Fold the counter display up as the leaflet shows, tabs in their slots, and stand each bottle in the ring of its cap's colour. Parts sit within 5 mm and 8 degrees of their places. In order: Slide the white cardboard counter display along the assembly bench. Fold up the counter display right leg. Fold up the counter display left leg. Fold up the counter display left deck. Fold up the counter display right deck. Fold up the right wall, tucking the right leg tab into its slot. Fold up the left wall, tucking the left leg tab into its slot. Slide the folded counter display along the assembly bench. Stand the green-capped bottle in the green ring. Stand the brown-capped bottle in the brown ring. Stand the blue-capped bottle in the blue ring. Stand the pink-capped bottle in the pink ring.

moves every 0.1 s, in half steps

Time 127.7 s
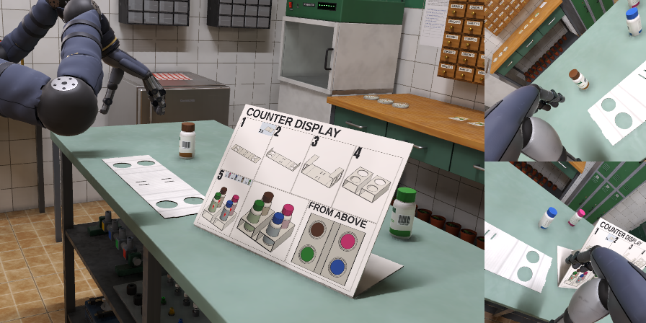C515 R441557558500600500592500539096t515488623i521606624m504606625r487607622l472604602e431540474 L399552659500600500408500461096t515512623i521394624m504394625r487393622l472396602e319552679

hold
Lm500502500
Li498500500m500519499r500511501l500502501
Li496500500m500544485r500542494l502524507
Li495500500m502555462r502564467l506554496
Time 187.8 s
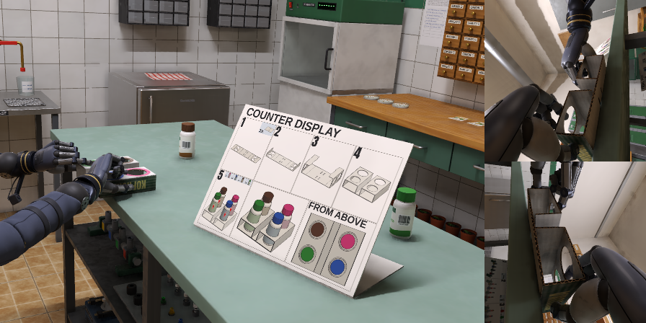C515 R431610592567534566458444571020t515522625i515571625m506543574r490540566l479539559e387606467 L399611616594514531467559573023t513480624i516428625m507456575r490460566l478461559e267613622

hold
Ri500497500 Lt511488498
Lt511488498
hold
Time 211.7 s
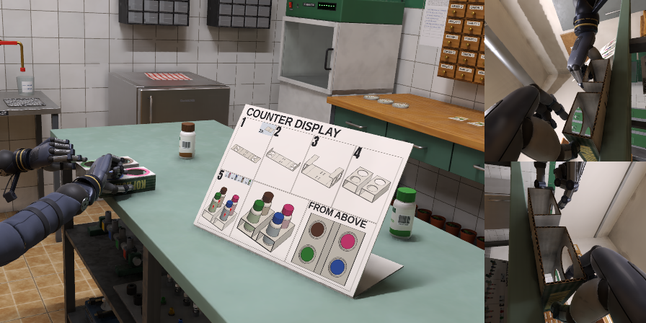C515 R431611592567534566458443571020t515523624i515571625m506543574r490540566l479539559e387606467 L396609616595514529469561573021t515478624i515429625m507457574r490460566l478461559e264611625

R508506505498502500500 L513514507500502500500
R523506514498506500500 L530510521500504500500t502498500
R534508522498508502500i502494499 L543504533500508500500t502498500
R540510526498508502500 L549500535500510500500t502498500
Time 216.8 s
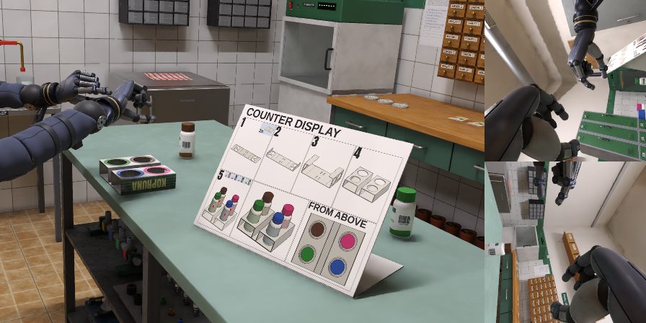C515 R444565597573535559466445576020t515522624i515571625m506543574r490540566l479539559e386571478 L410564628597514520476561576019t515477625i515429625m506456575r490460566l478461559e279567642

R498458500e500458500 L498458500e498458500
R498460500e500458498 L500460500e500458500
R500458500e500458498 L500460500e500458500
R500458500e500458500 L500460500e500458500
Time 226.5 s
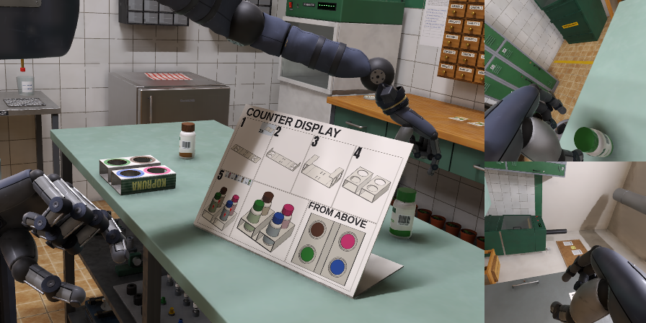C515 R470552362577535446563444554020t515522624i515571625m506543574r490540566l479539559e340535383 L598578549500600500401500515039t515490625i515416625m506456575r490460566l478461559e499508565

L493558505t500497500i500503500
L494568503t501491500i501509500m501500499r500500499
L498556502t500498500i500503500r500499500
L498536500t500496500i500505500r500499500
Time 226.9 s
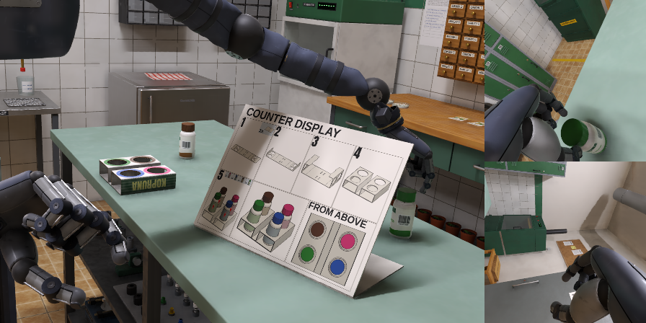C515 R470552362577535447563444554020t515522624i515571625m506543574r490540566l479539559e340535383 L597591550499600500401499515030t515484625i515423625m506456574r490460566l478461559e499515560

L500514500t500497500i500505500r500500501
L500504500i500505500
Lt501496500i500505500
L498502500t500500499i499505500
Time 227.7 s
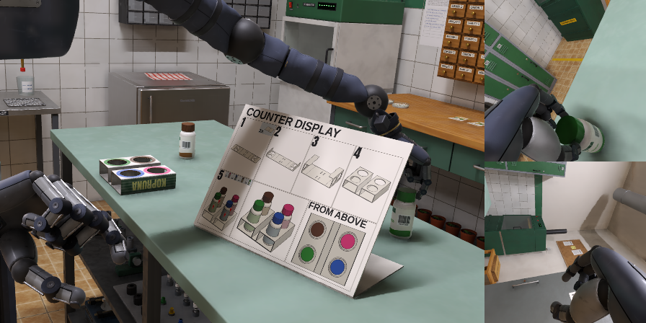C515 R470552362577535447563444554020t515522624i515571625m506543574r490540566l479539559e340535383 L597593550500600500401500515023t515481624i518429626m507456572r490460564l479461558e499517558

Lt504460486i503538484m500500497r500500497l501499497
L498500500t508462486i500538483m500500497r500500497
L498488502t508461486m500500497r500500497l500500498
L500474502m500500497r500500497l500500498
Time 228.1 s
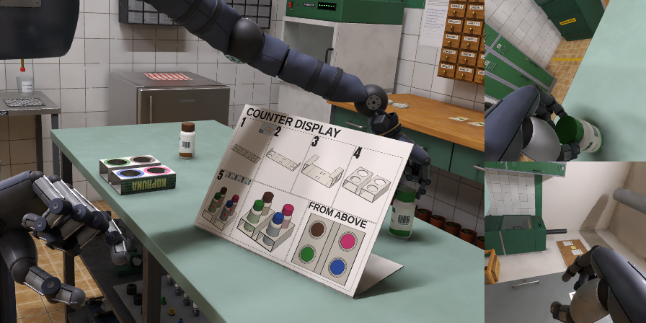C515 R470552362577535447563444554020t515522624i515571625m506543574r490540566l479539559e340536383 L597593550500600500401500515022t514480624i514429625m507456568r490460561l479460555e499516559

L502452502
L498434502i507537484m500500497r500499497l500499498
L498412504
L497394506
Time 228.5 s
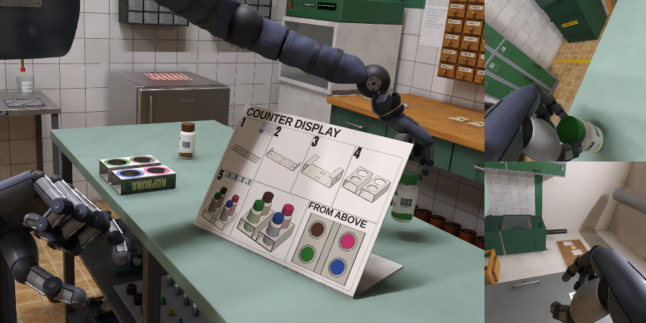C515 R470552362577535447563444554020t515522624i515571625m506543574r490540566l479539559e340535383 L597580551500600500401500515022t517480625i514429625m507456565r490459558l479459552e498508567

L500386504t502461485m500499498r499499499l500499499
L502394498e503416528
L502432496e507446513
Lt501461485r500499499l500500499
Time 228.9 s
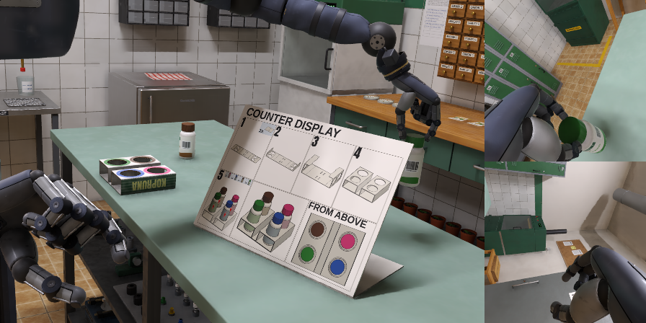C515 R470552362577535447563444554020t515522624i515571625m506543574r490540566l479539559e340535382 L597559551500600500401500515023t517480624i514429625m507455563r490458557l478458552e498492573

L500498500
hold
hold
L498498500 B499500505
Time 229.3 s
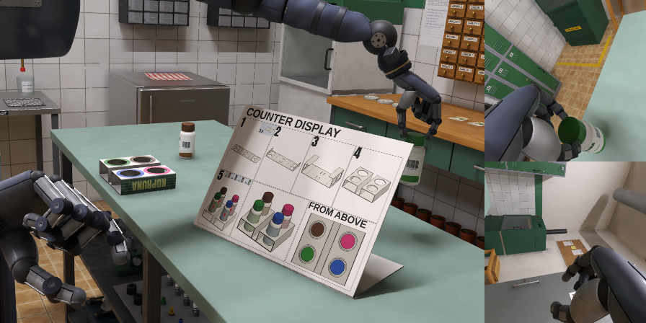C515 R470552362577535446563444554020t515522624i515571625m506543574r490540566l479539559e340535383 L597559551500600500401500515023t516480624i514429625m507455563r490458556l478458551e498492573

B497500514
B495500525
R500498504 L497500506 B493500534
L497500508t501461486i507538484r500499500 B491500543
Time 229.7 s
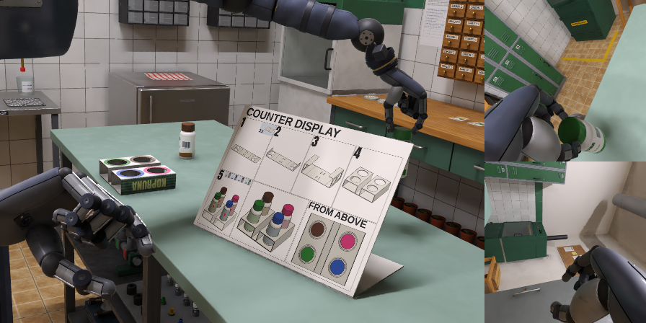C515 R477553369580535452559444558020t515522624i515571625m506543574r490540566l479539559e345535381 L591559565500600500400500509023t516480624i514429625m507455563r490458556l478458551e491492582

B489499552
R500498502 B487499560
L498498502 B486499565
B485499570
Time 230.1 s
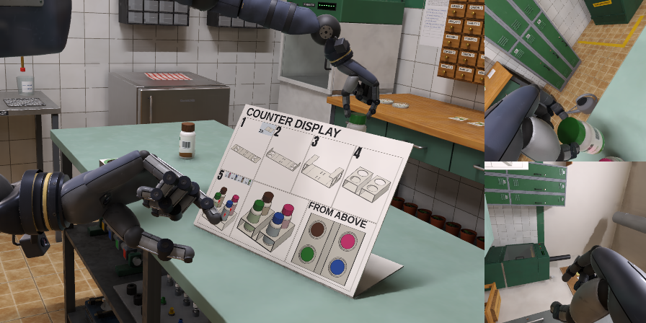C515 R492552390587535466549444567020t515522624i515571625m506543574r490540566l479539559e360536379 L571559602500600500400500492022t513480624i515429625m507455563r490457556l478458551e470492601

L498498502 B484499576
R500500502 B483499580
B483499582
B483499583
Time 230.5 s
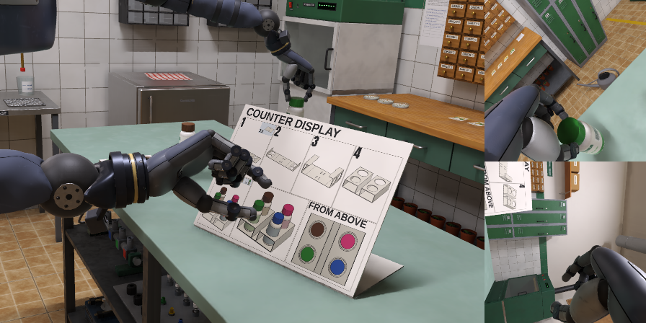C515 R507552421593535487532444577020t515522624i515571625m506543574r490540566l479539559e381536380 L535559646500600500405500469022t513480624i515429625m507455563r490457556l478458551e436492622

L498496500 B482498583
L498496498 B482498581
B483499578
B485499573
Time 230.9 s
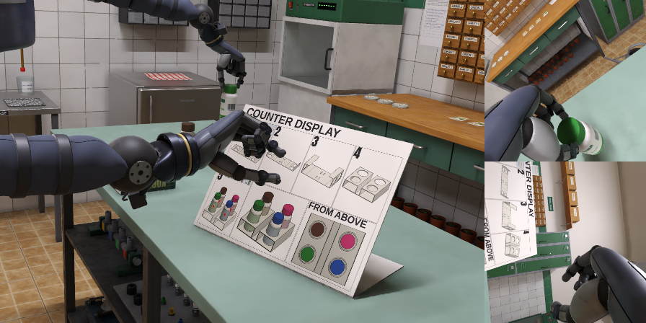C515 R514552452594535507515444582020t515522624i515571625m506543574r490540566l479539559e402536387 L493559678500600500414500450022t513480624i515429625m507455563r490457556l478458551e397492634

R500500496 B486499570
B487499564
L502498498t506461486 B488499556
L502498498 B489499547
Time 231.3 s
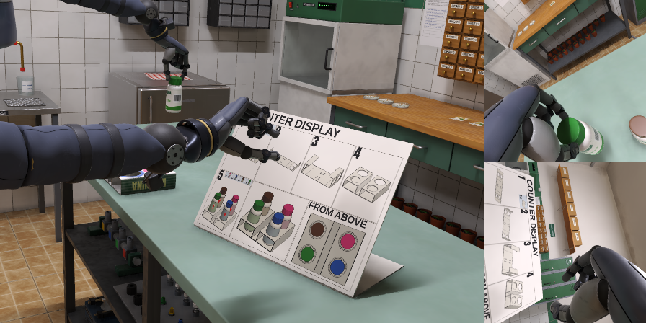C515 R514552485590535527497444583020t515522624i515571625m506543574r490540566l479539559e417536395 L444559701500600499427500432022t513480624i515429625m507455563r490457556l478458551e365492637

B491499539
R500500496 B494499529
L504498496 B496499520
R502502496 B498500510
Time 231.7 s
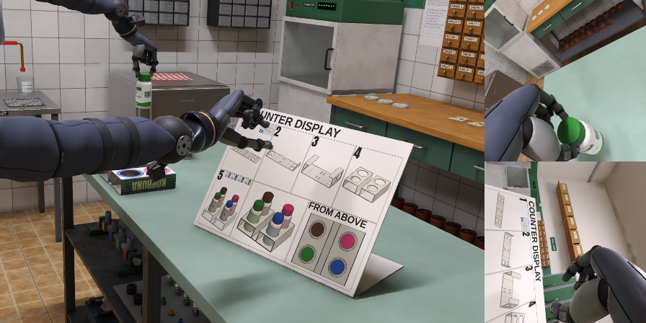C515 R511552498587535535489444582020t515522624i515571625m506543574r490540566l479539559e423536400 L422559707500600500433500425023t514480624i515429625m507455563r490457556l478458551e349492636

R502502496 L506498497
L504498498
hold
hold
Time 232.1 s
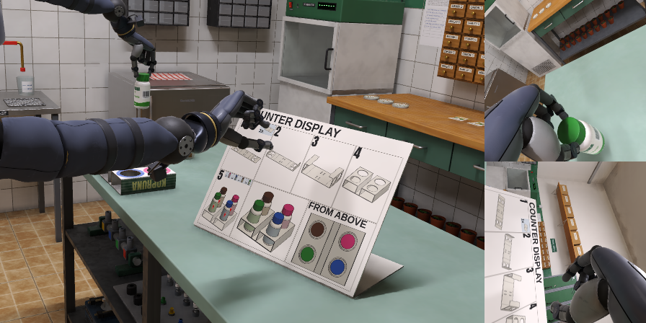C515 R512552499587535536489444582020t515522624i515571625m506543574r490540566l479539559e424536400 L422559707500600500434500425023t514480624i515429625m507455563r490457556l478458551e349492636

hold
L497506474502504498500e473518489
L493512447503506494500e446542476
L488514438505506494500
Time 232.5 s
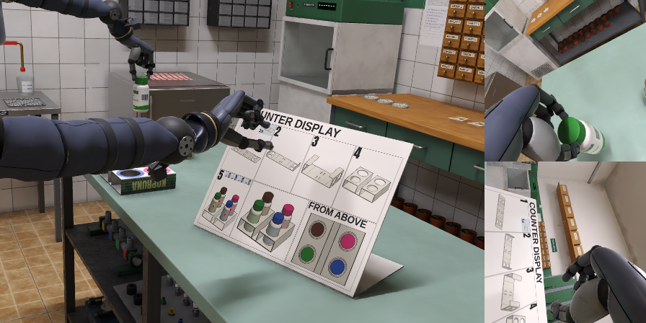C515 R512553499587535536489444582020t515522624i515571625m506543574r490540566l479539559e424535400 L421561700502600501432502427023t514480624i515429625m507455563r490457556l478458551e343496634

L488510440505508494500
L490514425505510492500
L487524392507514489500
L485528368509516487500
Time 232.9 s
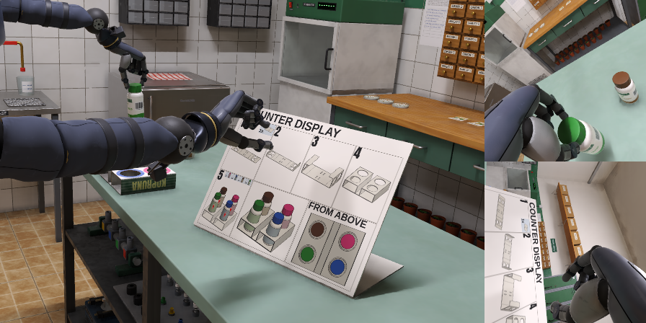C515 R512552499587535536489444582020t515522624i515571625m506543574r490540566l479539559e424536400 L419565682509599506426511433023t514480624i515429625m507455563r490457556l478458551e330507625

L484526360509516487500
L486524360510518485500e430550414
L486526360510518485500e437544409
L486530362509518487500
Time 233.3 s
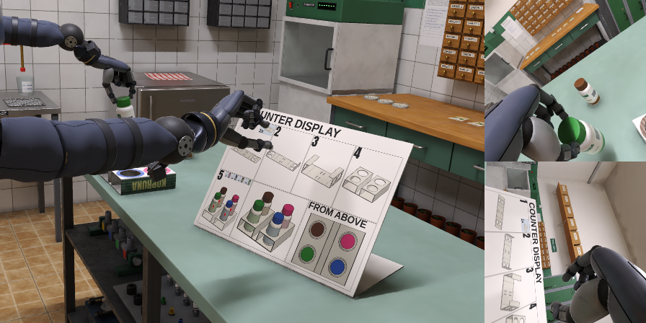C515 R511552499587535536489444582020t515522624i515571625m506543574r490540566l479539559e424536400 L416570652520597513420524444023t514480624i515429625m507455563r490457556l478458551e314519606

L486530364509518487500
L486530364510518485500
L488530364510518485500
L491526389507516489500
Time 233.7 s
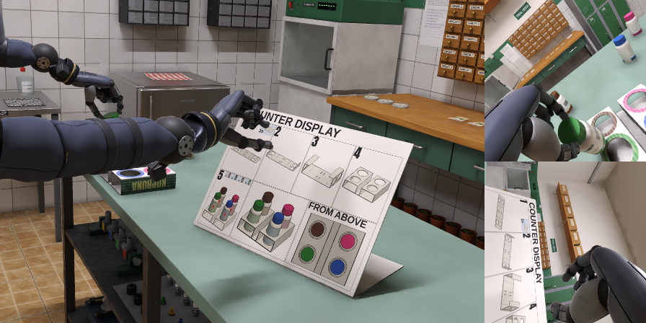C515 R511552499587535536489444582020t515522624i515571625m506543574r490540566l479539559e424536400 L413576627531594516417535456023t514480624i515429625m507455563r490457556l478458551e304527582

L496514441
hold
hold
hold
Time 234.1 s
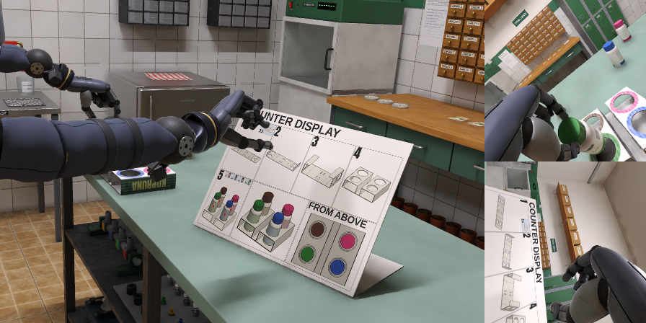C515 R512552499587535536489444582020t515522624i515571625m506543574r490540566l479539559e424536400 L413578620533593516417537459023t514480624i515429625m507455563r490457556l478458551e303527576

hold
hold
L498498498
L498498500
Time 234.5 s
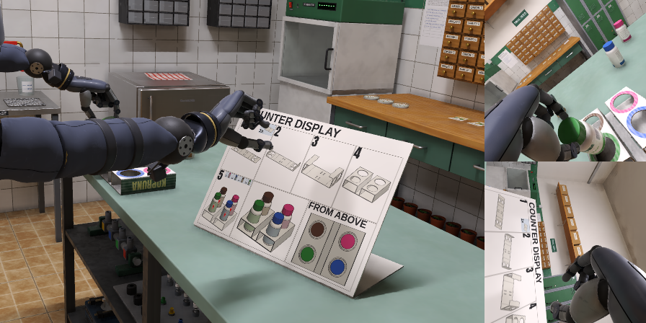C515 R511552498587535536489444582020t515522624i515571625m506543574r490540566l479539559e424536400 L413578619533593516417537459023t514480624i515429625m507455563r490457556l478458551e302527576

hold
hold
hold
L502510500
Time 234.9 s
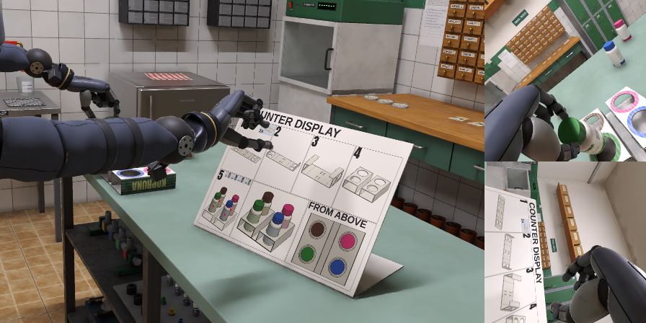C515 R511552499587535536489444582020t515522624i515571625m506543574r490540566l479539559e424536400 L413578620533593516417537459023t514480624i515429625m507455563r490457556l478458551e302527576

L504522502
L502522502
L498518500
L488514497500500500500
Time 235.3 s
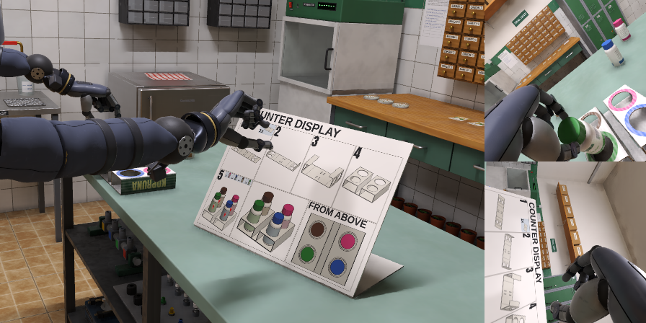C515 R511552498587535536489444582020t515522624i515571625m506543574r490540566l479539559e424536400 L413581620534593516417538459022t514480624i515429625m507455563r490457556l478458551e303528576

L484514496500500502500
L494512503495500512500
L509508509490500523500
L524510517485500533500
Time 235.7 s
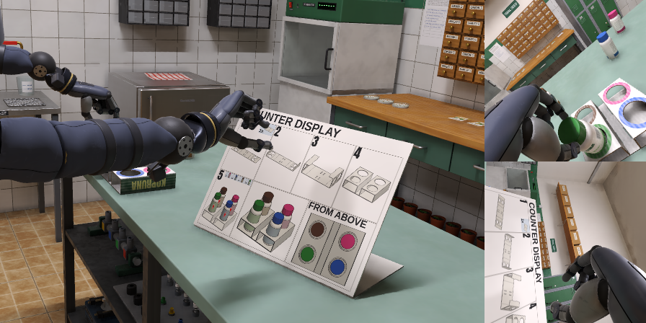C515 R511552498587535536488444582020t515522624i515571625m506543574r490540566l479539559e424536400 L412583620527595513414530459023t514480624i515429625m507455563r490457556l478458551e304527579

L536506520482500536500
L536508518482500536500
L531508515485498531500
L517504508492498517500
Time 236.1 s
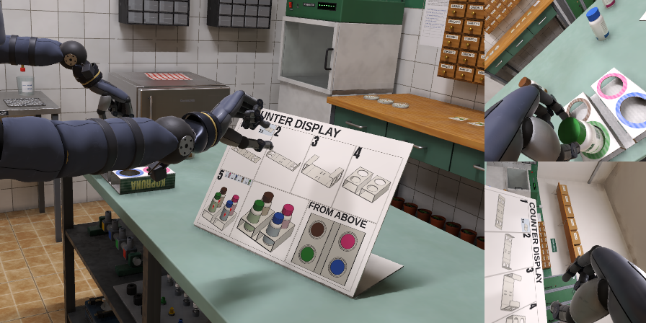C515 R512552499587535536489444582020t515522624i515571625m506543574r490540566l479539559e424536400 L419585623501600500410501456023t514480624i515429625m507455563r490457556l478458551e316530598

L504498502497500506500
hold
hold
hold
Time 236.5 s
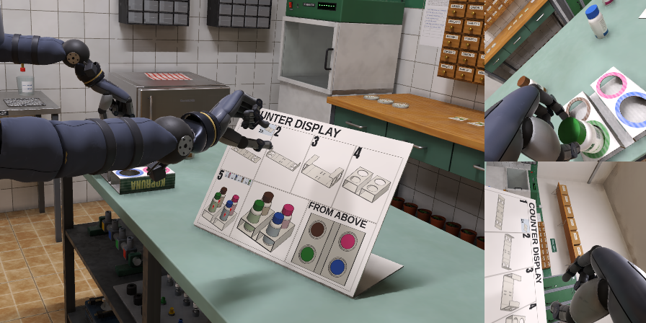C515 R511552498587535536488444582020t515522624i515571625m506543574r490540566l479539559e424536400 L419585623500600500410500456023t514480624i515429625m507455563r490457556l478458551e318529599

L502516498
L504530496
L502536496
L501534494t503470491i504529490
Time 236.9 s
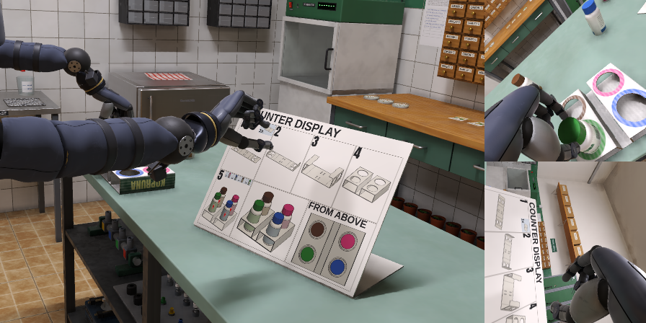C515 R512552499587535536489444582020t515522624i515571625m506543574r490540566l479539559e424536400 L420590623501600500410501456023t514480624i515429625m507455563r490457556l478458551e319532598

L500522496t501489498i501510498
L498520498t501500500i501499500
Lt502502500i501498500
Lt501503500i500498500
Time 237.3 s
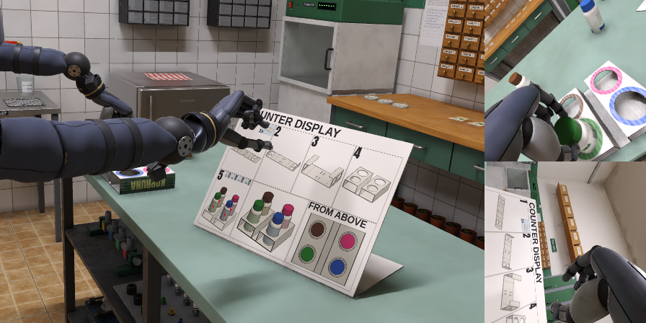C515 R512553499587535536489444582020t515522624i515571625m506543574r490540566l479539559e424536400 L420593622500600500410500456027t514482624i515426625m507455563r490457556l478458551e319533597

Lt501504500i500497500
L498498498t501511500i500488500m500501505r500502503l501501504
Li500490500m500501506r500503504l500501503
Lt500506500m499500507r500502507l501502506
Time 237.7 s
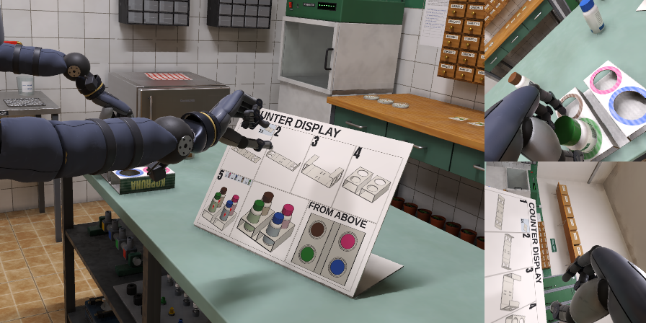C515 R511552498587535536488444582020t515522624i515571625m506543574r490540566l479539559e424536400 L419593622500600500410500456041t515492624i515416625m507456568r490459559l478460554e319533597

Lt501500500m499500506l500501503
Lt500498500m500500505r500500504l500500503
Lr500500502l500500502
L500496498m500500502r500500502
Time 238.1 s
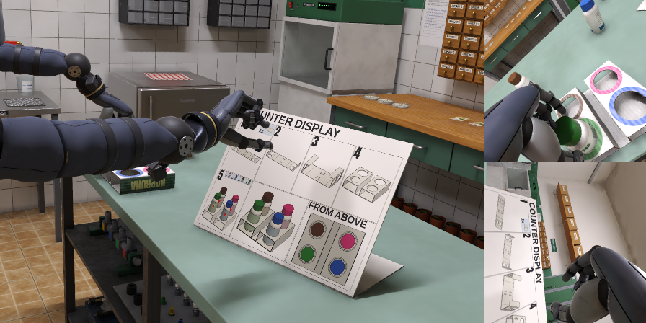C515 R512552499587535536489444582020t515522624i515571625m506543574r490540566l479539559e424536400 L419593622500600500410500456040t515491624i515416625m506456573r490460564l478460558e319533597

L500494498r500500502
L500488502l501500501
L503456506
L512422515
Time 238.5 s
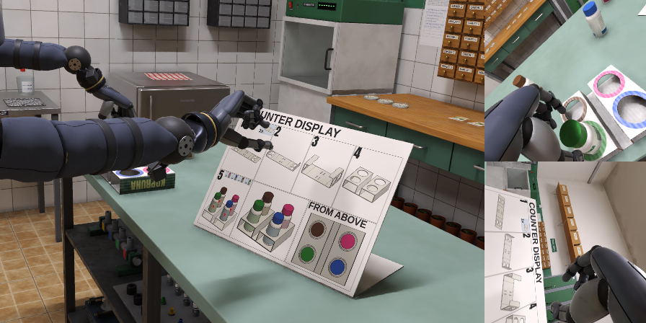C515 R512552499587535536489444582020t515522624i515571625m506543574r490540566l479539559e424536400 L420586623500600500410501456040t515491624i515416625m506456574r490460566l479461559e319531598

L534430542500492500500l500500501
L555460570500482502500
L571482594500476502500
L578492603500476500500
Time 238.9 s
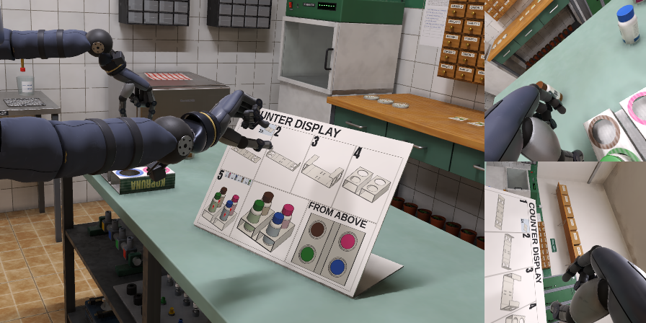C515 R511552498587535536489444582020t515522624i515571625m506543574r490540566l479539559e424536400 L432578639500600500417499445040t515491624i515416625m506456574r490460566l479461560e331532608

L582498605500476500500
L584500603500476500500
L584500603502476498500
L586502605502476498500
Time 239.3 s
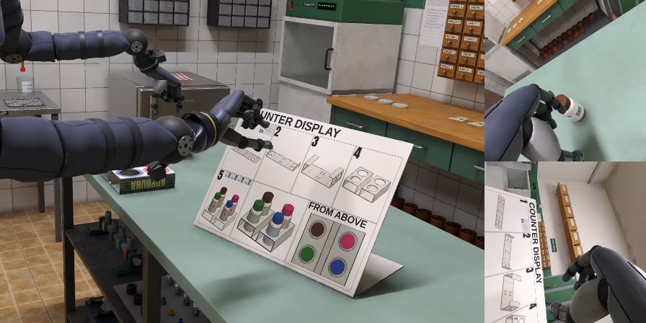C515 R511552499587535536489444582020t515522624i515571625m506543574r490540566l479539559e424536400 L450578661500600499428499431040t515491624i515416625m506456574r490460566l479461560e354533616

L586504605502476500500
L579506597502478500500
L548504557502486498500
L516502518
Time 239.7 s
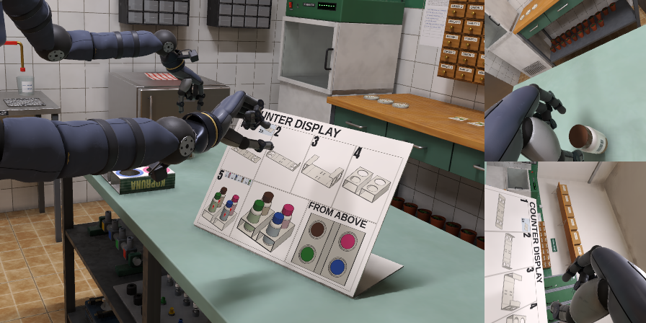C515 R512553499587535536489444582020t515522624i515571625m506543574r490540566l479539559e424536400 L464579677500600499437499422040t515491624i515416625m506456574r490460566l479461560e378530619

L500500500
hold
hold
hold
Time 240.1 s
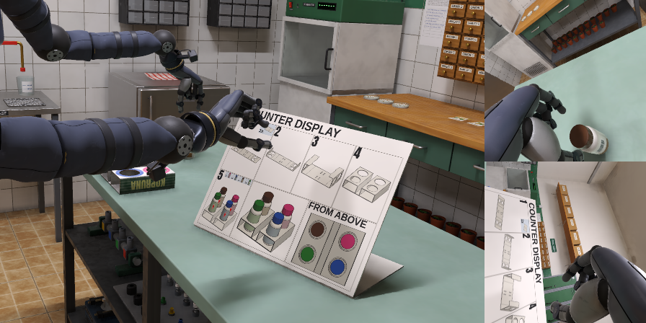C515 R511552499587535536488444582020t515522624i515571625m506543574r490540566l479539559e424536400 L463579677500600500437500422040t515491624i515416625m506456574r490460566l479461560e378531619

hold
L502502500
L502502500
hold
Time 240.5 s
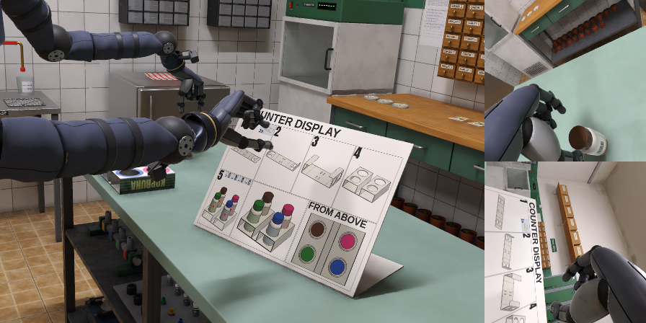C515 R511552499587535536489444582020t515522624i515571625m506543574r490540566l479539559e424536400 L464579678500600500437500422040t515491624i515416625m506456574r490460566l479461560e378531619

hold
hold
L491530507t500498500i500502500
L485558512t501492500i501509500m500500499r500500499l500500499
L487568509t500498500i500503500m500501500r500500499l500501500
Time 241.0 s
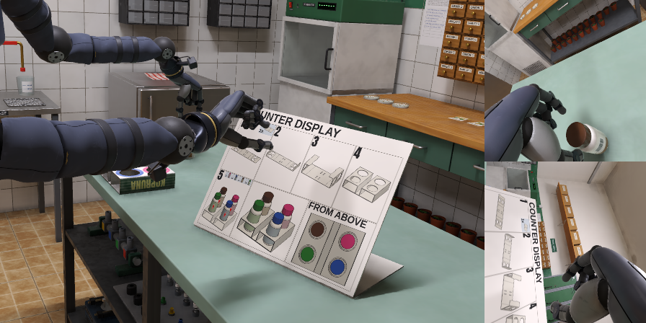C515 R512552498587535536489444582020t515522624i515571625m506543574r490540566l479539559e424536400 L462585679500600500437500422036t515489624i515418625m506456574r490460566l479461560e379532618

L496556504t501486499i502514499m500500498r500500498l500500498
L500536500t500499500i500503500m500500501r500500501l500500501
L502514500t500497500i500504500r500500501
L500504500t500495500i500505500m500500501r500500501l501500501
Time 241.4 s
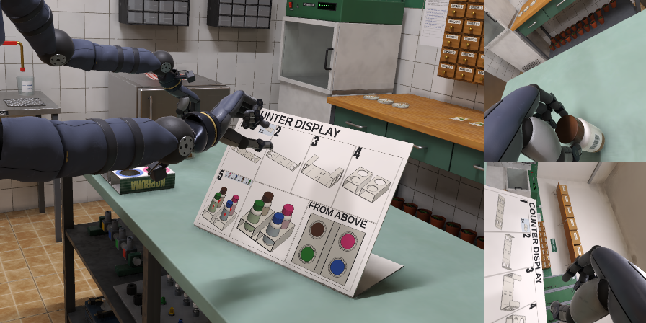C515 R512552499587535536489444582020t515522624i515571625m506543574r490540566l479539559e424536400 L462594679500600500437500422027t515483624i515425625m506456574r490460566l478461560e381533616

L500502500t501478495i502521495m500500497r500500498l501500498
L500502500t503465489i505534488r500500497
L500504500t503463487i505536486m500500497r500500497l501500497
Lt504462487i502538485m500500497r500500497l501500497
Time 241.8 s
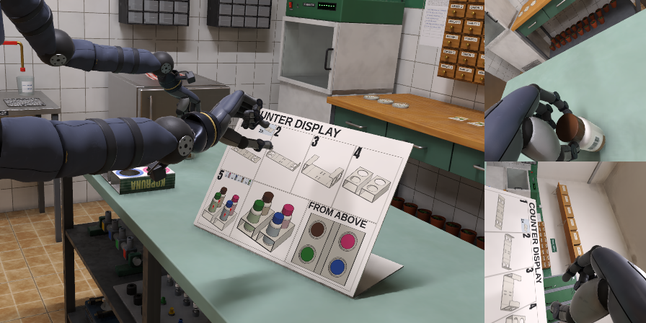C515 R511552499587535536489444582020t515522624i515571625m506543574r490540566l479539559e424536400 L462594680500600500437500422021t512479624i524428625m506456571r490460563l479461557e381533616

Lt508463487i497537484m500500497r500500497
Lt510463487m500500497r500500497l500500498
Lt510462486i504537485m500500497r500500497l500500498
L500496500
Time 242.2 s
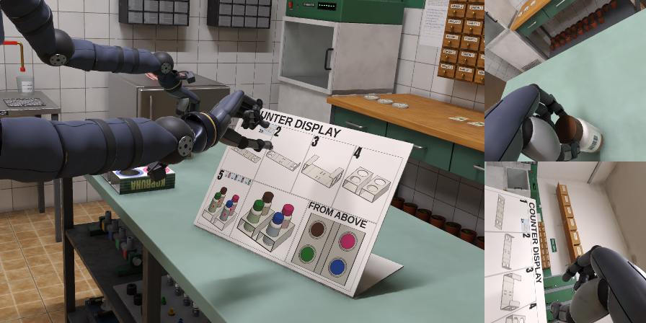C515 R511552498587535536488444582020t515522624i515571625m506543574r490540566l479539559e424536400 L462594679500600500437500422022t515480624i515428625m506456567r490460560l479461554e381533616

L502456502i506536486m500500497r500499497l500499498
L502414500
L490406481498500504500
L475428453491502509500t503462486i505537485m500499498r499499499l500499499
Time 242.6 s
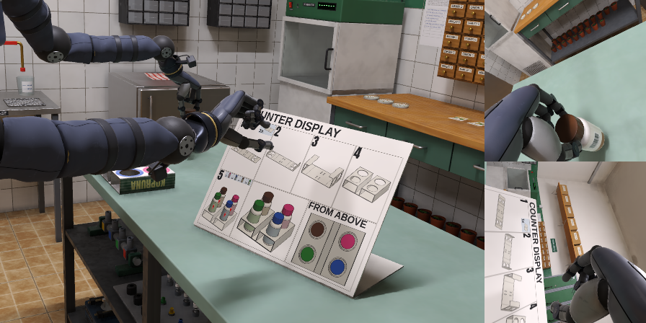C515 R512552499587535536489444582020t515522624i515571625m506543574r490540566l479539559e424536400 L461581678499600499437499422022t518479624i515428625m506456564r490459557l479460553e376531619

L460464423485504512500
L450494402478506518500
L443508390476506520500r500499499l500499499
L443506388476504520500
